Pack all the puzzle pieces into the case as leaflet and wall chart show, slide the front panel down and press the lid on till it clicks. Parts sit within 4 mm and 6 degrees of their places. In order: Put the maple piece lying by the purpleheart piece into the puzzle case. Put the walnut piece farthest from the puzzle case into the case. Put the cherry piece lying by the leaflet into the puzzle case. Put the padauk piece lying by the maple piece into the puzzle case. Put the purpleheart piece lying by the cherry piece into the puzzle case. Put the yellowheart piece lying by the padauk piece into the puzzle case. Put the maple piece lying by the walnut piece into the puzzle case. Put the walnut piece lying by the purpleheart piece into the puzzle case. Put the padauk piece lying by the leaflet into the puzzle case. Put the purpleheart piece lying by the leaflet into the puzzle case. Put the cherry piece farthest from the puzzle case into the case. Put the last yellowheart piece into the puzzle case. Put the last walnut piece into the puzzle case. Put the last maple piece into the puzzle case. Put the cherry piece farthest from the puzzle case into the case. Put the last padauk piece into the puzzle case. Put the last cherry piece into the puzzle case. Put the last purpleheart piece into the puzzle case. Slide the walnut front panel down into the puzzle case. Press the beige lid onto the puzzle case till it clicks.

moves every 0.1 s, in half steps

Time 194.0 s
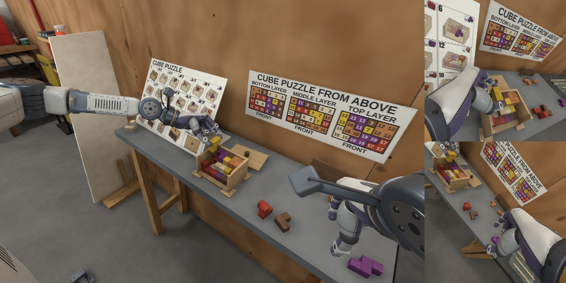C536 R553580299500600500535500594031t515515625i515579626m507544574r490540566l479539560e562545196 L504600392565554447437499423022t515479625i515429626m506455566r490459558l478459553e378558380

L498532501
L498530501
L498520501
L498514501
L498512501
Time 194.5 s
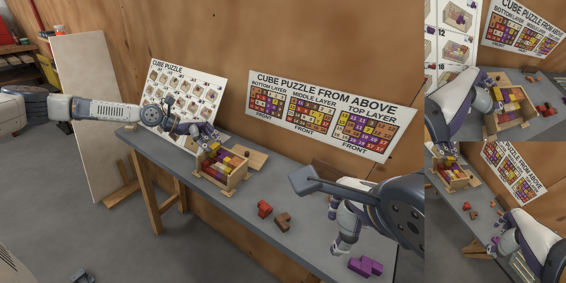C536 R553580299500600500535500594031t515515625i515579626m507544574r490540566l479539560e562545196 L503606392565554447437499423022t515479625i515429626m506455566r490459558l478459553e379563379

L501508502
L501504502
L501502502t502493498i500507498r499499500
Lt502495499i500505499l500501501
Lt502494499m500501501r500500501
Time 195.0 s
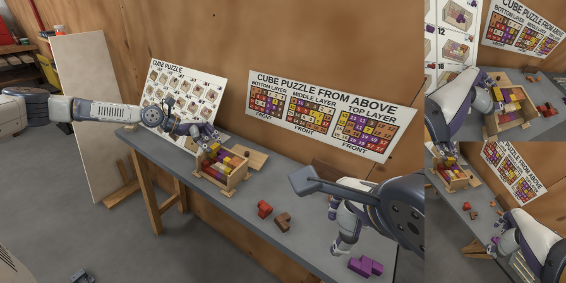C536 R553580299500600500535500594031t515515625i515579626m507544574r490540566l479539560e562545196 L503607392565554446437499423023t517480624i515429626m506455566r490458558l478459553e379564379

Lt500493499i500506499
Lt500491499
L501504502m500500499r500499499
L502506503t500493499
Ll501499499
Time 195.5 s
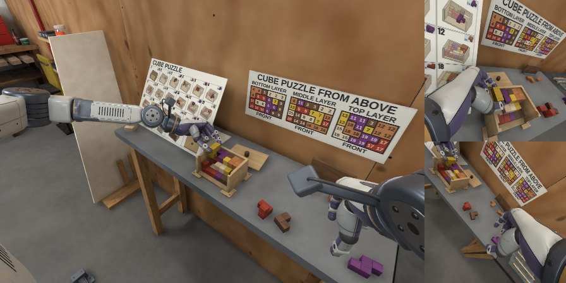C536 R553580299500600500535500594031t515515625i515579626m507544574r490540566l479539560e562545196 L503607393565554447437500423022t516480625i515430625m506456566r490458558l478460553e379564379

Lt500494499i500504499
L501504502t500498500i500501500l500501500
L501502502t500501500i500498500l500501501
Lt500502500i500496500
L501498502t500504500i499494500
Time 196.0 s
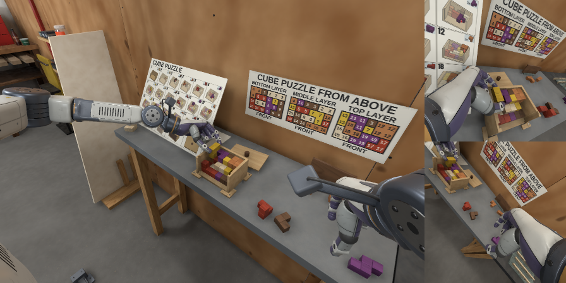C536 R553580299500600500535500594031t515515625i515579626m507544574r490540566l479539560e562545196 L504607393565554447437499423026t516483625i516429625m506456566r490458558l478460553e379564379

L501486502i499492500m500500504r500500502l500500502
L501470502t499501500i499493500m500500506l500501504
L500460500t499499500i500498500m500500506r500503504
L499460498m500500504r500502504l501501504
L500474500m500500503r500501504l501500502e498478504
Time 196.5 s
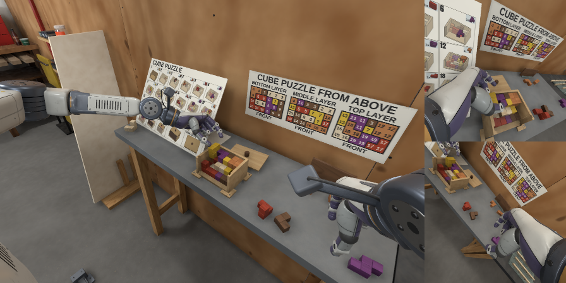C536 R553580299500600500535500594031t515515625i515579626m507544574r490540566l479539560e562545196 L504599393565554447437499423030t515484625i515422625m506456573r490460563l479461558e378560379

Li500501500r500500502l501500502
L500498500r500500502l500500501
hold
L500498500t500503500i500496500
L502490499505500504500
L503482498511500512500
